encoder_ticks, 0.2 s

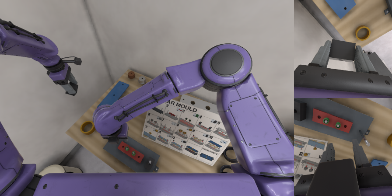R joints 115 -9 70 106 -50 -73 -54, 276 127 981, -1 0 -100, 0 100 0, 44. L joints 149 3 -19 97 26 -62 95, 508 383 1073, 0 -1 -100, -98 -21 0, 56. Torso joints 815. Base. Head 0 55. Camera 127 4 1520, 57 0 -82, 0 -100 0
3355,1941,2847,3253,1481,1219,1433,44,3743,2086,1832,3153,2339,1345,3130,56,815,0,0,2048,2048,2673

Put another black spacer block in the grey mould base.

3353,1942,2845,3251,1480,1219,1430,44,3736,2088,1834,3141,2340,1337,3131,45,815,-1,0,2046,2048,2673
